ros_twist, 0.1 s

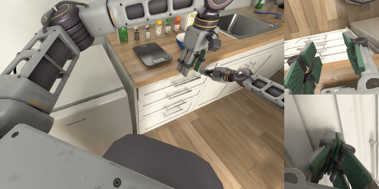R 817 -145 46, 61 61 -51, -66 4 -75, 0. L 522 -13 266, 0 1 -100, -77 64 0, 50. Camera 100 25 555, 61 22 -76, 34 -94 0

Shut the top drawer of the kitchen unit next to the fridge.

right_twist: {linear: {x: 0.020, y: 0.017, z: -0.001}, angular: {x: 0.00, y: 0.00, z: 0.00}}
right_gripper: {position: 0.000}
left_twist: {linear: {x: 0.000, y: 0.000, z: 0.000}, angular: {x: 0.00, y: 0.00, z: 0.00}}
left_gripper: {position: 0.050}
